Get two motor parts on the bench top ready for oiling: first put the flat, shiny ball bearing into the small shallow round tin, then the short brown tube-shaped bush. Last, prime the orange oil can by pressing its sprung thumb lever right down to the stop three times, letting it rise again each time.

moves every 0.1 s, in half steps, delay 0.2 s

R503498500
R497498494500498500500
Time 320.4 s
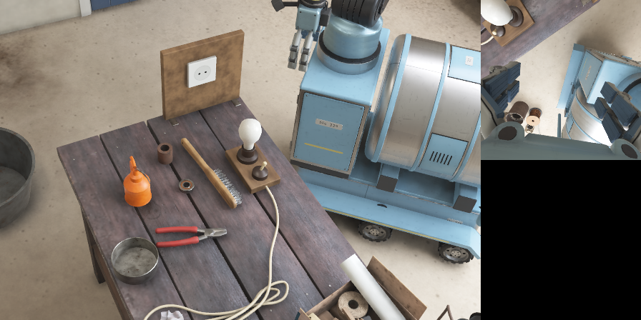C548 R551750563500600500530500595120

R487498487500496500500
R473498476500490500500
R459500468500486500500
R444500457500482500500
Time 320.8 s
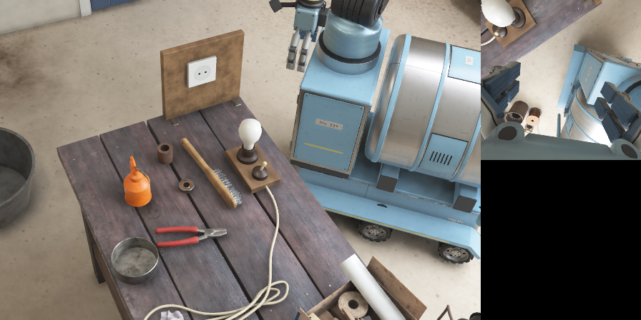C548 R549750561500600500528500596120

R434500450501478501500
R428500445501476501500
R427502443500476503500
R427504440499476501500
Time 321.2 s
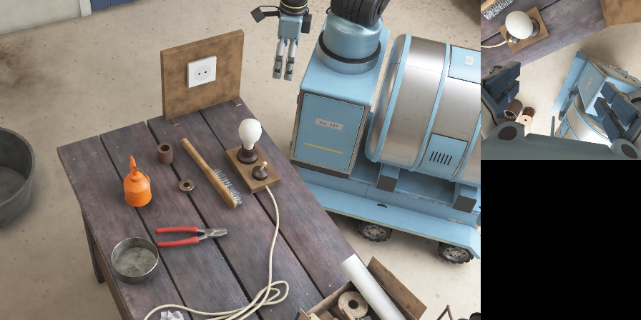C548 R537750552501600500514499599120

R427506440499476501500
R427508440500476500500
R430508443501478501500
R430508443500478503500
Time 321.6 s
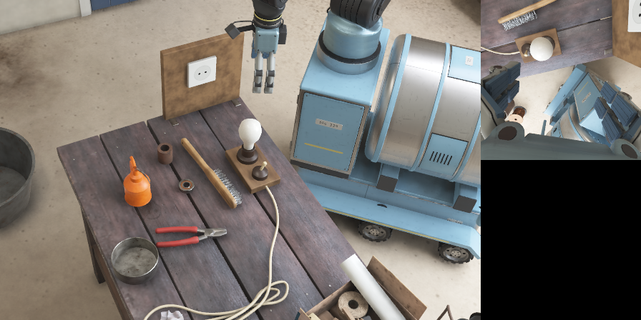C548 R522752540501600500497500600120

R430508443499476501500
R428510445499476501500
R427510446499476501500
R431512450499478501500
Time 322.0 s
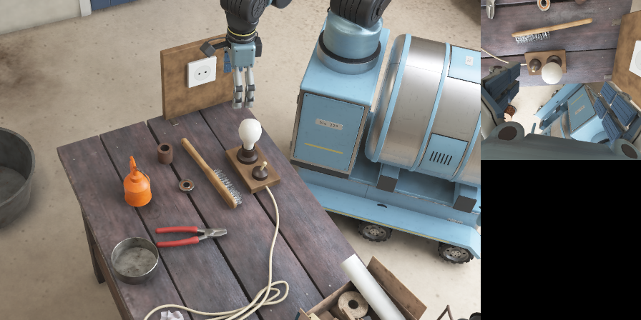C548 R507754529501600501480500598120

R440514456499480501500
R456512465500484503500
R471508478500490503500
R484502488500494500500
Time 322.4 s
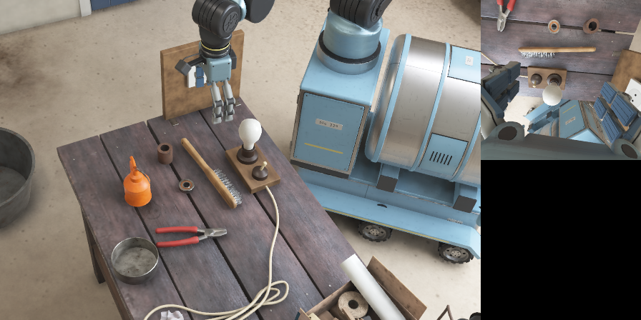C548 R494756519500600500465500594120

R494500494500498500500
hold
hold
hold
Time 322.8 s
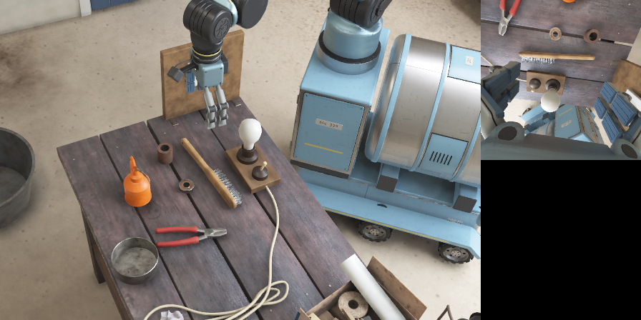C548 R490757516500600500462500592120

hold
R503498500
R504496499
R504496499
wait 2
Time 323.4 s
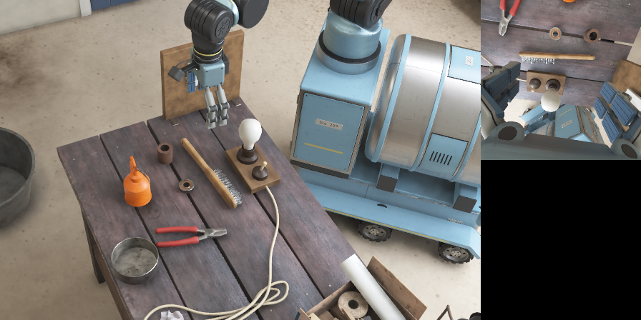C548 R491757516500600500462500592120

R500504494500500500497
R496512487500500500487
R490526476
R485536469500500500487
R484550465
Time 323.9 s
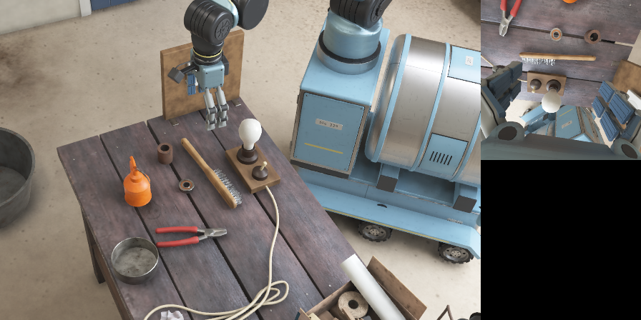C548 R490758515500600500462500592108

R485560466500500500489
R485568472
R490572479499500501489
R491576486
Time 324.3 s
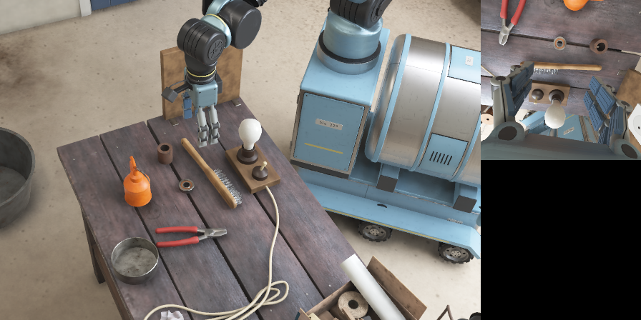C548 R487766510500600500462500592090

R493576490500500500492
R493570493
R497560494
R501544496500500500497
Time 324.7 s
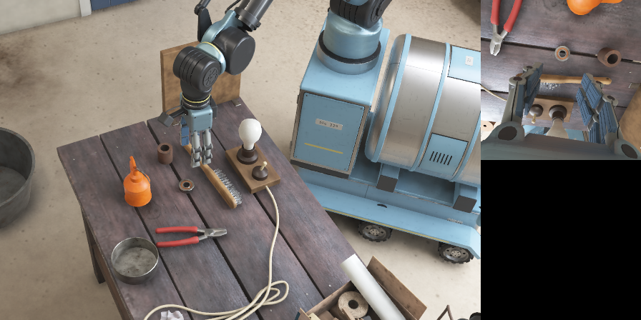C548 R485782506500600500462500592066

R501528496
R501512499
hold
hold
